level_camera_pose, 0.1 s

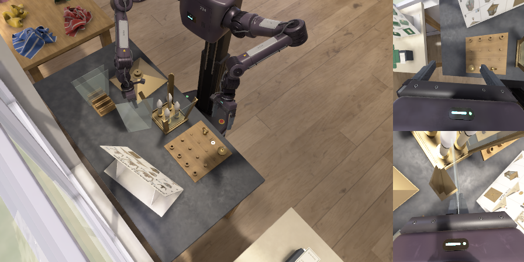R -242 1559 996, 25 93 -28, 24 -34 -91, 3. L 208 1328 779, -9 88 -46, -52 35 78, 110. Base. Camera 1725, 6 88 48, 100 -7 0
R439890499525593472524466409003 L552832445491588454448535578110 B500500500

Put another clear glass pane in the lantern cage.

R440887499525593472524466409000
